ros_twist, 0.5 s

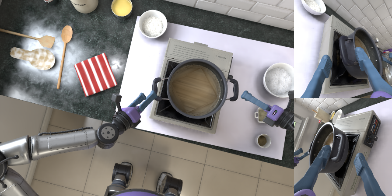R 648 -243 208, 40 79 -46, 11 -54 -84, 52. L 559 114 207, 78 -43 -45, 16 -57 81, 52. Camera 469 90 1048, 10 3 -99, 24 -97 0

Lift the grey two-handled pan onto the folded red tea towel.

right_twist: {linear: {x: 0.011, y: 0.020, z: -0.006}, angular: {x: 0.00, y: 0.00, z: 0.01}}
right_gripper: {position: 0.052}
left_twist: {linear: {x: 0.017, y: -0.008, z: -0.008}, angular: {x: 0.00, y: 0.00, z: 0.00}}
left_gripper: {position: 0.052}
